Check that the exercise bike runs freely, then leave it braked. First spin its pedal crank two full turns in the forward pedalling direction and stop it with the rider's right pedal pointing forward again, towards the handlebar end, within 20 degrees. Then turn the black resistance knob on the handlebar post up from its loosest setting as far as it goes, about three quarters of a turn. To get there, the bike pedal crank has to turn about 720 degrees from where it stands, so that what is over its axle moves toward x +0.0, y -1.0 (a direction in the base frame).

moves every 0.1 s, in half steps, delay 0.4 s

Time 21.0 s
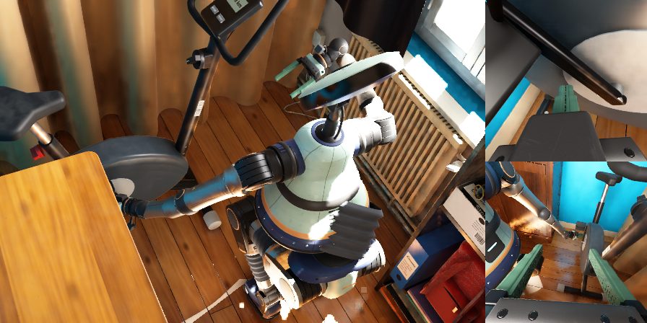C551 R569813587423542452445495583080e659843602 L405940543416538538552540576000e495863496

L502480504503496515500
L505462504506492528500
L508456503507492531500
L509454505507498531500
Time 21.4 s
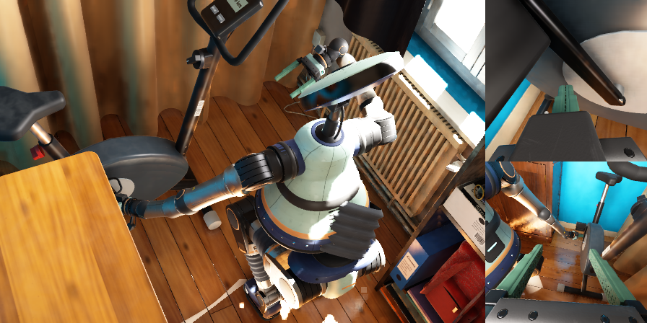C551 R569813587423542452445495583080e659843602 L405940543415538538552540576000e495863496

L511458506508506526500
L509462505508514522500
L511468506505522516500
L511474506500530513500
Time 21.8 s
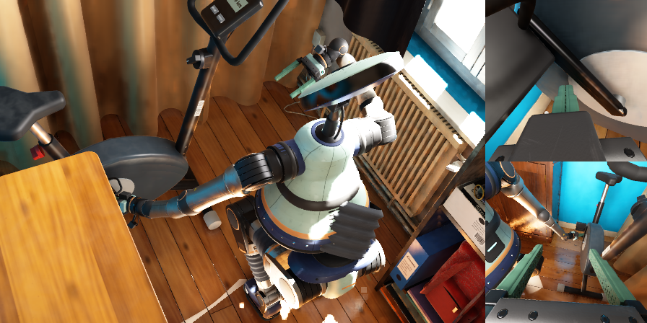C551 R569813587423542452445495583080e659843602 L406931544408517535539546580000e498865497

L514480505495536509500
L519484508494540508500
L527486514493540509500
L536488518494538511500
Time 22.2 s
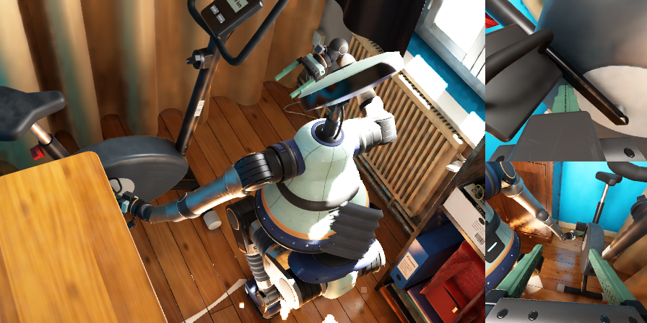C551 R569813587423542452445495583080e659843602 L408924545413504549545549575000e496864492

L546492523494536511500
L550496526494534511500
L554502532494530511500
L557508534493528509500
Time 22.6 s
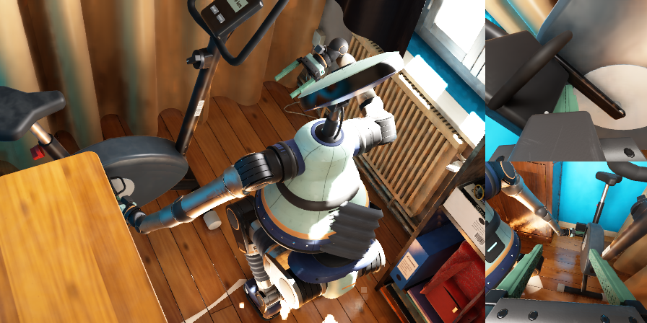C551 R569813587423542452445495583080e659843602 L413921547430502571560557557000e493861488

L556514536491526508500
L553518536491522505500
L550522534490518503500
L545526533489516501500
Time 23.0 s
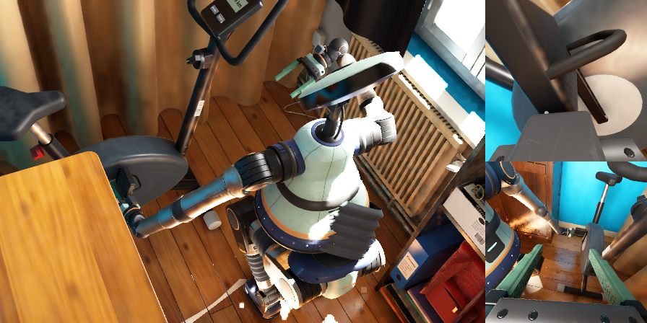C551 R569813587423542452445495583080e659843602 L421920551445501584565563542000e493861488

L539530528488514499500
L538534527490512497500
L534536524488510496500
L530536521486508495500
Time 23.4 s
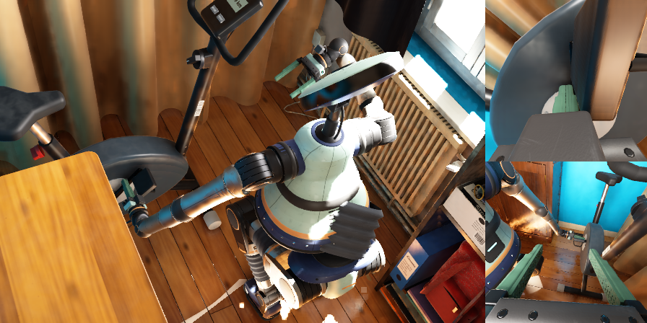C551 R569813587423542452445495583080e659843602 L432925558459506591568568526000e493861488

L523534516488504493500
L519530512489502494500
L512524507491502495500
L508520506491500495500
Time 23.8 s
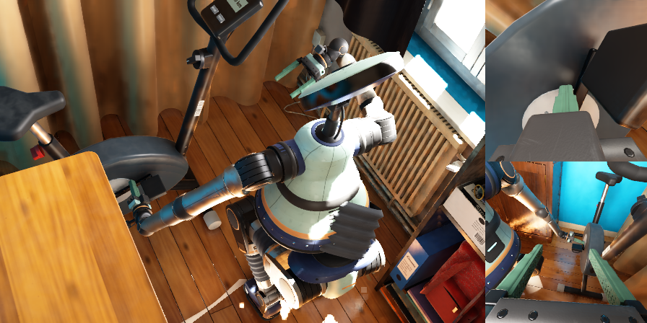C551 R569813587423542452445495583080e659843602 L438932562466515593571569515000e494862491

L505514504
hold
hold
hold
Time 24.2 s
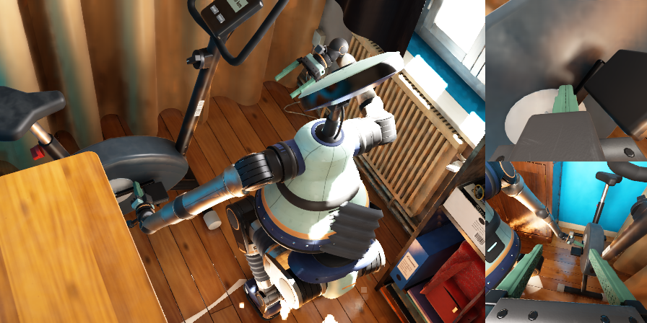C551 R569813587423542452445495583080e659843602 L440936563467522592573567510000e494862492

L492468484503510502500
L481432465508520506500
L462398448508524506500
L461382447507522501500
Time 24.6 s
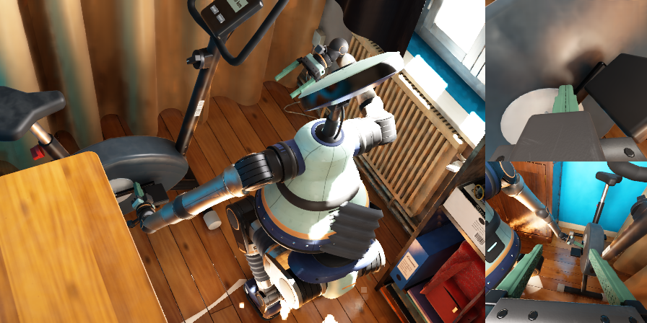C551 R569813587423542452445495583080e659843602 L440937563467524591574567509000e494862491

L453374456505512496500
L451374472503500492540
L448378492500488490540
L445382508500480487540
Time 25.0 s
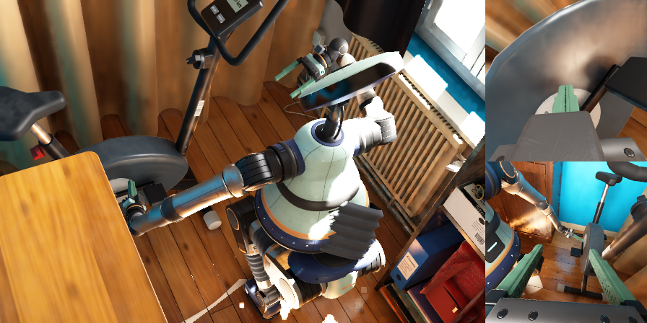C551 R569813587423542452445495583080e659843602 L435921555479519596572569502000e485853482

L450390522501476483540
L454394533499472479540
L465402541497470475540
L477408546498472470540
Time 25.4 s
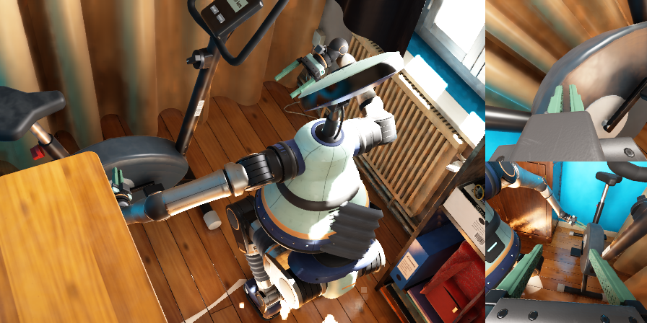C551 R569813587423542452445495583080e659843602 L425895551477519596576564506015e475830469

L493420548497480468534
L503432545497484468500
L511442544497490468500
L522452543498498470500
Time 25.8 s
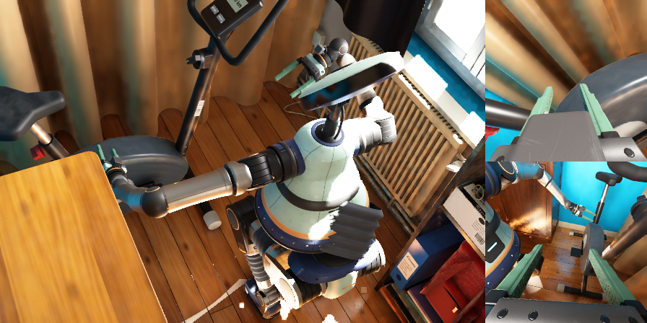C551 R569813587423542452445495583080e659843602 L416870560460527588584548524055e473812461

L525456540499500472500
L528454542499500469500
L543440556501506460500
L561426568501514453500e486506537
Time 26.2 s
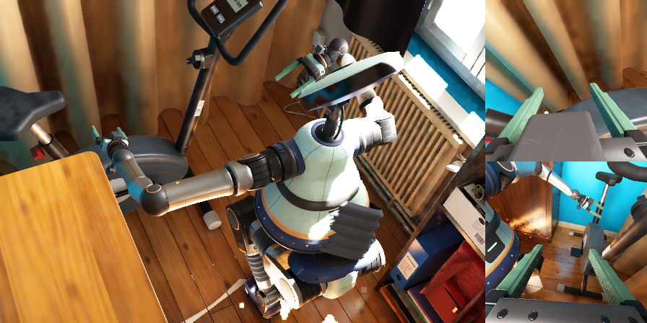C551 R569813587423542452445495583080e659843602 L417858568461536584591530529080e474809460

L578416576505524448500e484506551
L586412575507530445500
L596412572507538445500
L604408568509546446500
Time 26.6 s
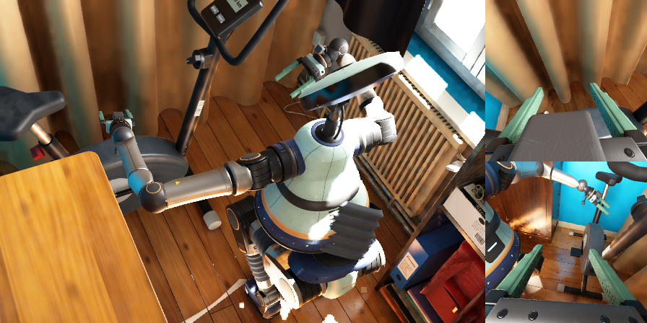C551 R569813587423542452445495583080e659843602 L427844581478546586597500525080e472810465

L613414563509554446500
L619422555505558448500
L626434543497562455500
L625448529494564462500
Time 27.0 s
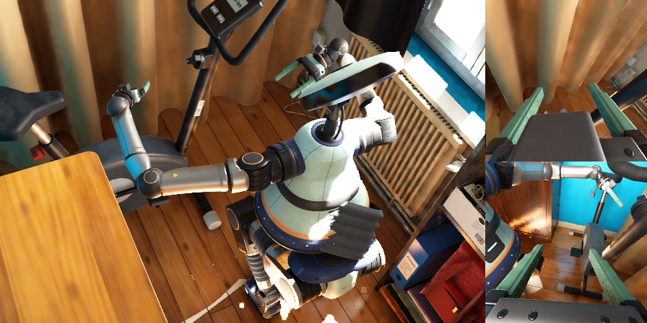C551 R569813587423542452445495583080e659843602 L448824596521542588592460497080e468813482

L603468514491554475500
L576482503491540485500
L541492499495522494500
L513498500
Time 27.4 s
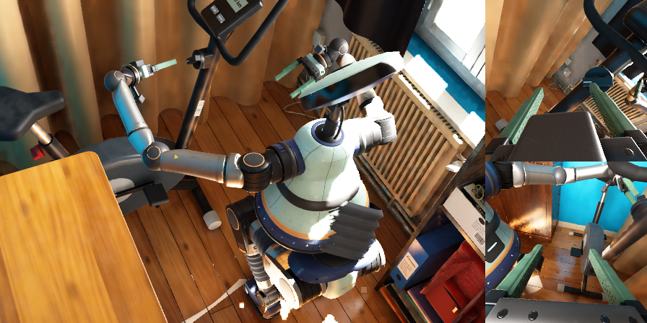C551 R569813587423542452445495583080e659843602 L474809606570526567563432461080e471812509

hold
hold
L510502500498502499500
L524502501498506499500
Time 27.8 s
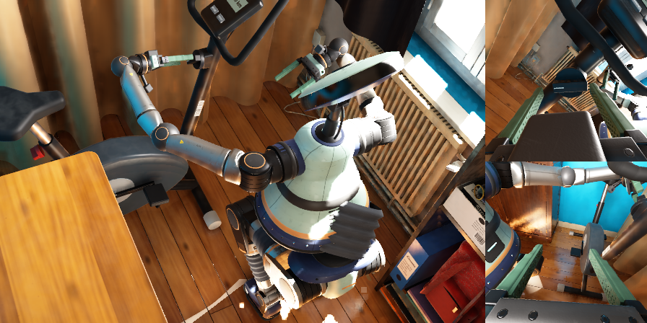C551 R569813587423542452445495583080e659843602 L484807606583523551550427453080e475810519

L532506507498510499500
L533508513498510499500
L527508514497506500500
L521506512497504500500
L515504507
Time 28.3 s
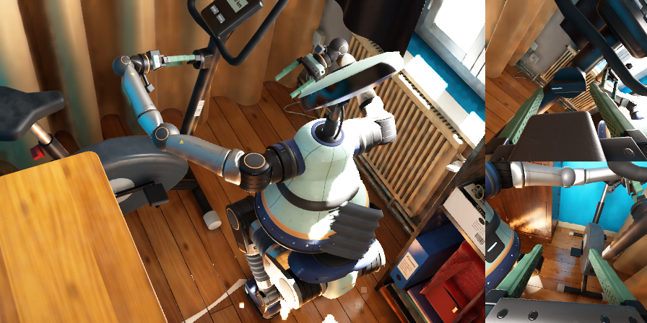C551 R569813587423542452445495583080e659843602 L488807607584523548548426452080e475811520

L508502503500502500500
hold
hold
hold
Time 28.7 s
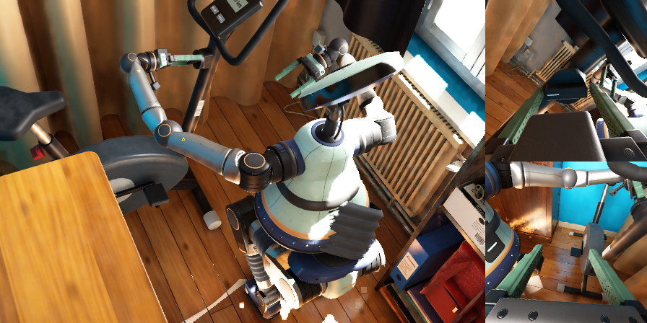C551 R569813587423542452445495583080e659843602 L493809609586524544545426451080e477811523

L500500500500500500460
L500500500500500500460
L500500500500500500460
L499502502500500500460
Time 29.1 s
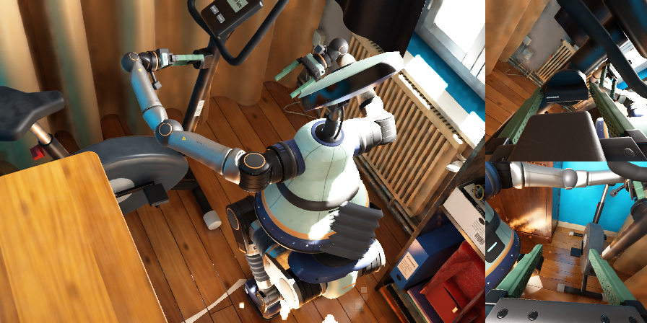C551 R569813587423542452445495583080e659843602 L494809610587524543545426451080e477811524

L499502502500500500490
L499502502500500500490
L499502502509502505490
L499502502527508514500
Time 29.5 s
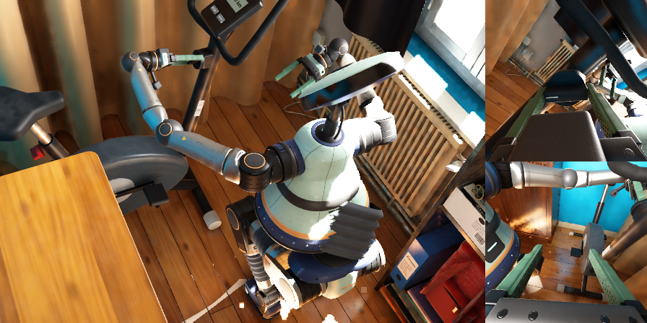C551 R569813587423542452445495583080e659843602 L494809610587524543545426451068e477811524

L499502502550514524500
L500502500568518533500
L500502500582522538500
L500502500592526544500
L500502500594528545500
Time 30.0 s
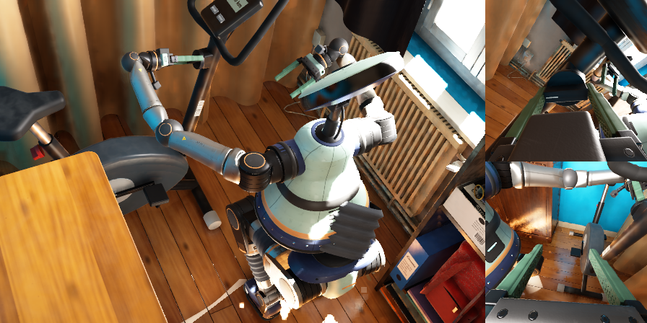C551 R569813587423542452445495583080e659843602 L494809610587524543548436439068e477811524

L500502500596528546500
L500502500594528548500
L500502500593528547500
L501502498594528548500
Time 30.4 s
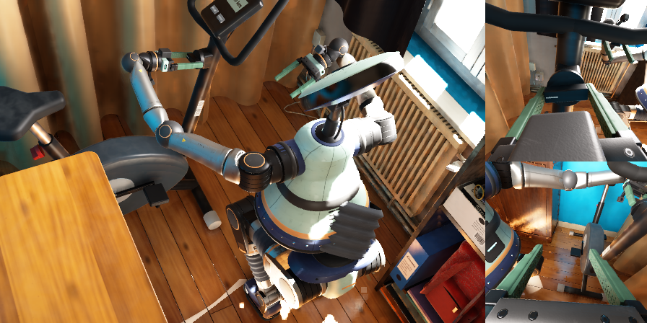C551 R569813587423542452445495583080e659843602 L494809610587524544545500411068e478813524

L501502498596528549500
L501502498594528548500
L501502498594528548500
L501502498595528551500
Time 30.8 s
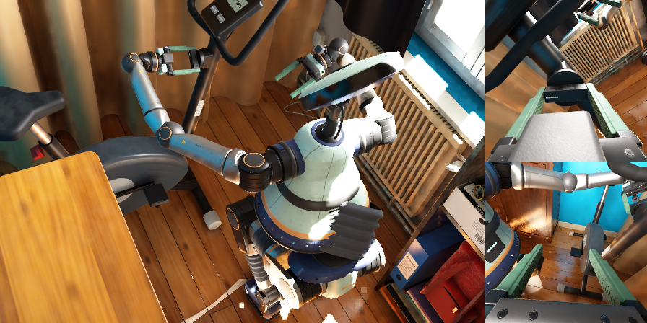C551 R569813587423542452445495583080e659843602 L494809610587523544517571431068e478815525

L501504498596528549500
L501504498595528551500
L501504498594526548500
L501504498596526549500
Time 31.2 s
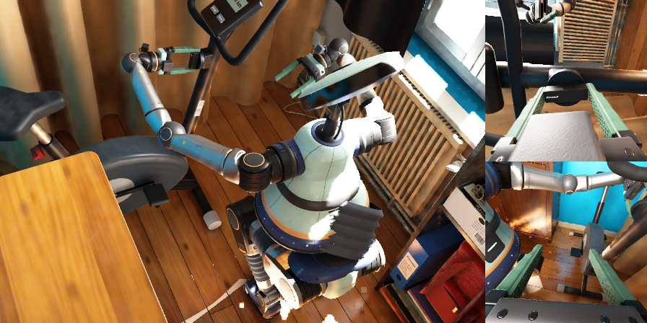C551 R569813587423542452445495583080e659843602 L494809610587522544477597496068e479816526

L501504498596526549500
L501504498594526548500
L501504498594526548500
L500504500594526548500
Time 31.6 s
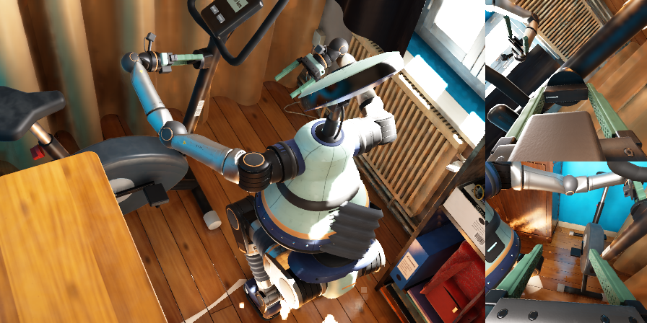C551 R569813587423542452445495583080e659843602 L494808610587522544452562563068e480817527

L500504500594526548500
L500504500587524545500
L500504500572520538500
L502504501554516529500
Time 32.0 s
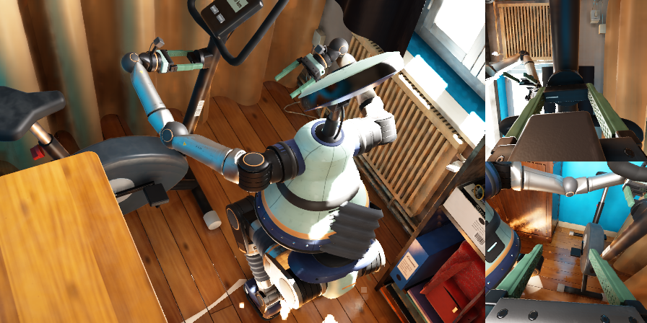C551 R569813587423542452445495583080e659843602 L494808610587523544458487590068e481818528

L502504501538512519500
L502504501523508513500
L501502498514506508500
hold
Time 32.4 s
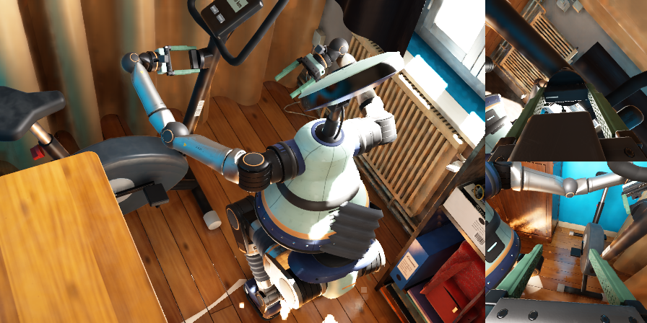C551 R569813587423542452445495583080e659843602 L494809610587523544484429568068e481819529

hold
L502500497504502505514
hold
hold
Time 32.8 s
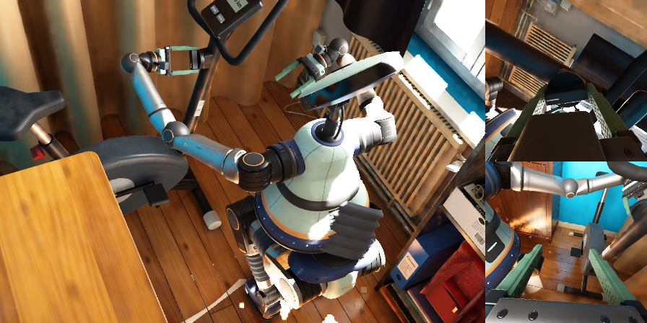C551 R569813587423542452445495583080e659843602 L493809610587523544491420559068e482819529

hold
hold
L489496494500498500500
L476494489498494499500
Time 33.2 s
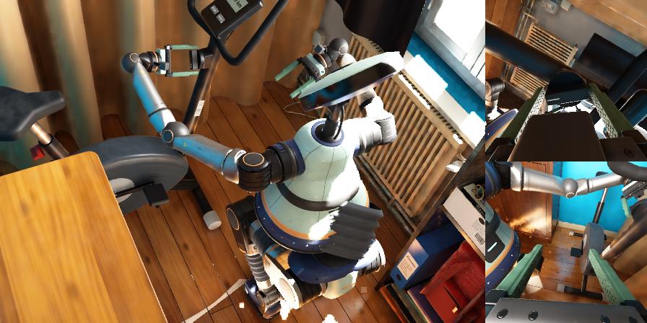C551 R569813587423542452445495583080e659843602 L494809610587524544493419558080e481819529

L461490482501486498500
L452488478504482501500
L445484467508476503500
L444482459509470505500
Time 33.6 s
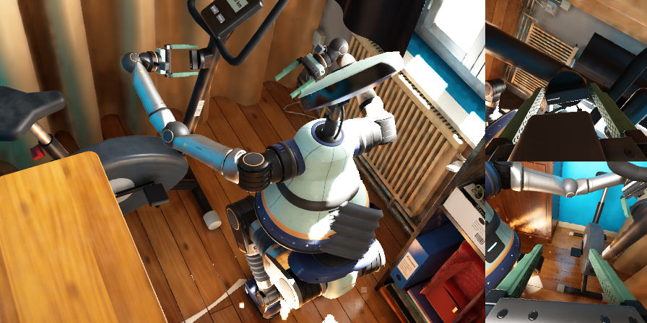C551 R569813587423542452445495583080e659843602 L492809609586524545493419558080e480818528

L452486448509470505500
L461486439508470506500
L476488443508476506500
L488492453508482503500e495522428
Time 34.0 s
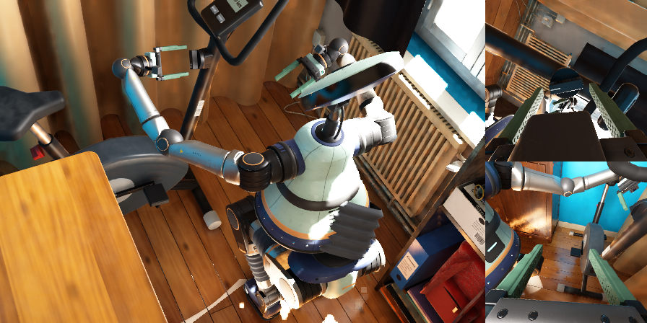C551 R569813587423542452445495583080e659843602 L483806604580523556486417554080e477821520

L496496472e499514462
L500498490500498500500
hold
hold
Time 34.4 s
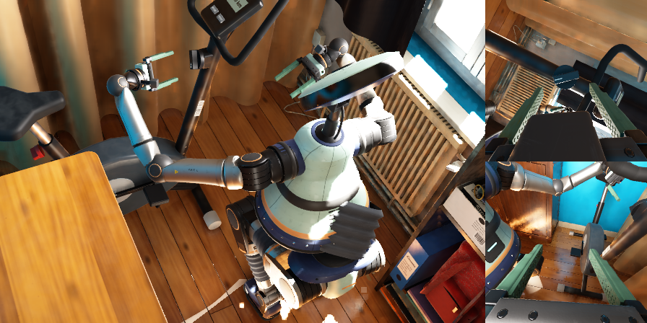C551 R569813587423542452445495583080e659843602 L475803592564522573479413545080e472827499

hold
hold
L500500500
hold
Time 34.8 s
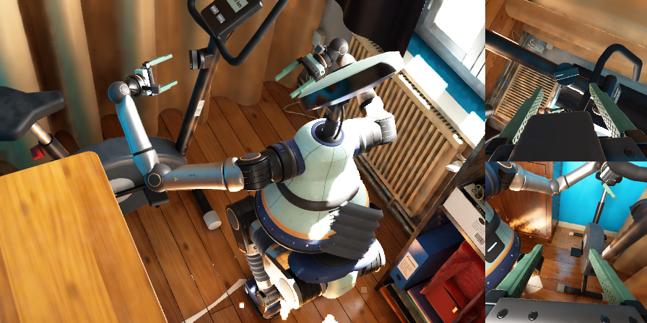C551 R569813587423542452445495583080e659843602 L474802588561522576478412543080e472829494

hold
hold
hold
hold
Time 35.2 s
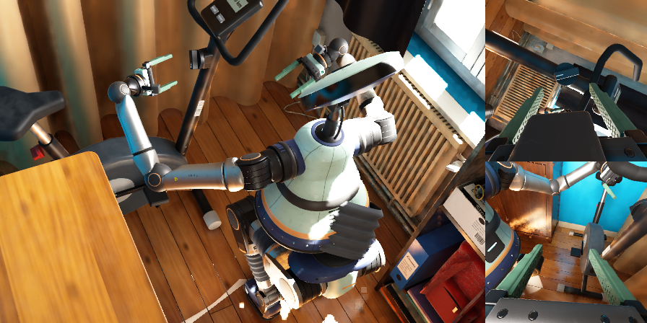C551 R569813587423542452445495583080e659843602 L474802589561522576478412543080e472829494

hold
hold
hold
hold
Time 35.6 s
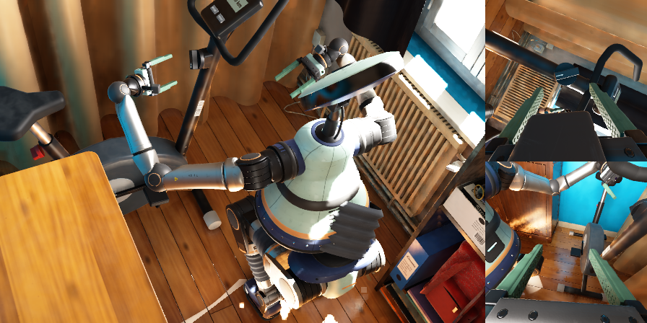C551 R569813587423542452445495583080e659843602 L474802589561522576478412543080e472829494

done
